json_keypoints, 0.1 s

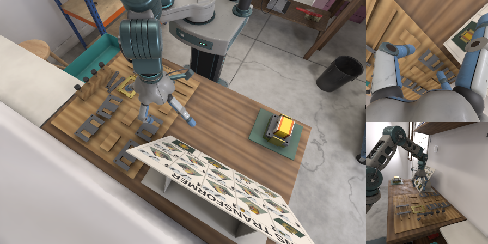R 552 125 121, 0 0 -100, 100 0 0, 83, tips 0 -51 157, 124 0 138, 0 51 157, -124 0 138. Base. Camera 758 335 617, -37 -21 -91, -51 86 1
{"arm": {"points": [552.3, 125.1, 240.6, 500.4, 125.5, 120.8, 603.3, 125.1, 120.3], "thumb": [0.0, -50.6, 157.4], "index": [124.1, 0.0, 138.1], "middle": [0.0, 51.3, 157.3], "ring": [-124.0, 0.0, 138.1]}, "base": [0.0, 0.0, 0.000]}

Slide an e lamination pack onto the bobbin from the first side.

{"arm": {"points": [580.0, 74.3, 233.7, 528.6, 75.8, 113.6, 631.8, 72.9, 113.8], "thumb": [0.0, -50.5, 157.4], "index": [123.9, 0.0, 137.2], "middle": [0.0, 51.4, 157.4], "ring": [-123.8, 0.0, 138.4]}, "base": [-0.1, 0.0, 0.000]}
